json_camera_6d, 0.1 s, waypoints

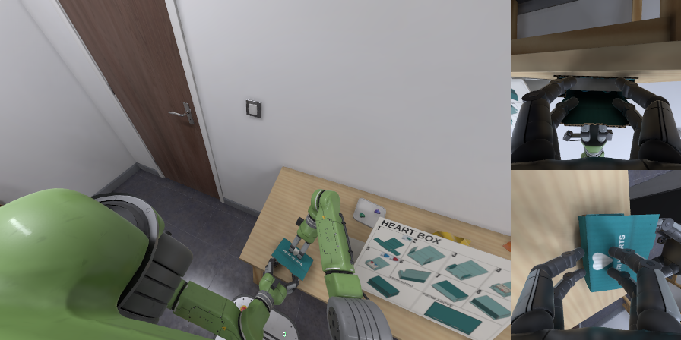R 175 318 689, -24 84 48, -59 27 -76, 34, tips 18 -24 146, 18 26 147, -18 26 147, -18 -25 147. L 123 380 667, 58 -23 78, -77 -47 43, 56, tips 19 36 147, 18 -36 147, -18 -36 147, -18 36 147. Base. Head 24 47. Camera 777, 0 -68 -73
{"right": {"position": [0.175, 0.318, 0.689], "rotation": [0.774, 0.463, -0.432, -0.588, 0.273, -0.762], "gripper": 0.034, "thumb": [0.018, -0.024, 0.146], "index": [0.018, 0.026, 0.147], "middle": [-0.018, 0.026, 0.147], "ring": [-0.018, -0.025, 0.147]}, "left": {"position": [0.123, 0.380, 0.667], "rotation": [-0.261, 0.853, 0.452, -0.770, -0.466, 0.435], "gripper": 0.056, "thumb": [0.019, 0.036, 0.147], "index": [0.018, -0.036, 0.147], "middle": [-0.018, -0.036, 0.147], "ring": [-0.018, 0.036, 0.147]}, "base": [0.000, 0.000, 0.000], "head": [0.424, 0.824]}

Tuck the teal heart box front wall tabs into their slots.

{"right": {"position": [0.174, 0.322, 0.692], "rotation": [0.775, 0.460, -0.432, -0.586, 0.271, -0.763], "gripper": 0.035, "thumb": [0.018, -0.024, 0.146], "index": [0.018, 0.026, 0.148], "middle": [-0.018, 0.026, 0.147], "ring": [-0.018, -0.024, 0.147]}, "left": {"position": [0.114, 0.389, 0.658], "rotation": [-0.259, 0.851, 0.456, -0.771, -0.467, 0.434], "gripper": 0.056, "thumb": [0.019, 0.036, 0.146], "index": [0.018, -0.036, 0.146], "middle": [-0.018, -0.036, 0.146], "ring": [-0.018, 0.036, 0.146]}, "base": [0.000, 0.000, 0.000], "head": [0.416, 0.823]}
